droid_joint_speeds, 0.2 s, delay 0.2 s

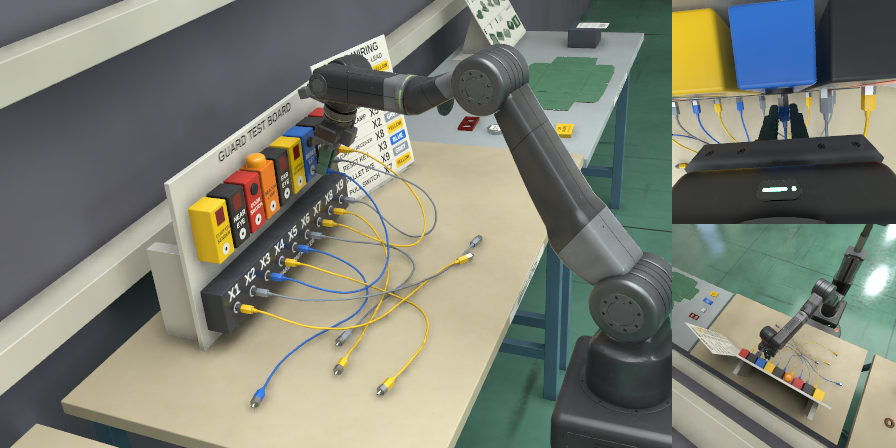R joints 14 45 45 6 70 -16, 734 -219 216, 36 0 -93, 1 -100 0, 15. Torso joints 380. Base. Camera -36 1201 914, 42 -78 -46, -90 -42 -10

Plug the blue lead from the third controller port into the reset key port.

[-0.01, 0.06, -0.11, 0.00, 0.05, 0.01, 1.00, 0.000, 0.000, 0.000, 0.00]
